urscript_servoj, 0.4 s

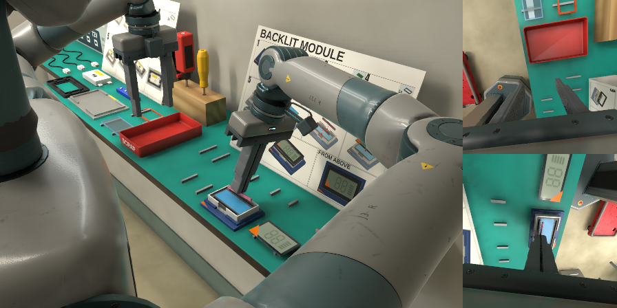R joints 92 -16 -88 79 -75 81 -7, 414 295 52, -24 17 -95, -96 -21 20, 2. L joints -60 82 89 127 105 -116 -45, 320 540 147, 0 0 -100, 97 23 0, 70. Torso joints 606. Camera 90 -356 550, 37 78 -50, 90 -43 -1
servoj([1.6083, -0.2778, -1.5279, 1.3861, -1.3143, 1.4106, -0.1147]) # right
rq_move(251) # right
servoj([-1.0493, 1.4263, 1.5609, 2.2123, 1.8255, -2.0160, -0.7830]) # left
rq_move(116) # left
set_torso([0.606])

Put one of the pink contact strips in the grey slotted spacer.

servoj([1.6048, -0.2833, -1.5309, 1.3702, -1.3148, 1.4134, -0.1247]) # right
rq_move(255) # right
servoj([-1.0494, 1.4260, 1.5605, 2.2114, 1.8253, -2.0158, -0.7843]) # left
